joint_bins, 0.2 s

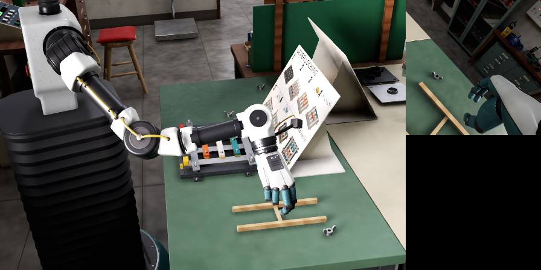R joints 32 48 67 7 -90 69, 431 -689 95, 0 1 -100, -1 -100 -1, 30, tips 15 24 124, 24 69 125, 6 70 125, -10 40 66, -22 39 60. Torso joints 327. Base. Camera -62 -1529 877, 29 81 -51, 93 -36 -5

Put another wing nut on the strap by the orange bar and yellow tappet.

147 124 94 115 140 130 81 128 128 128 128 128 128 128 128 128 128 128 128 128 128 128 128 128 128 128
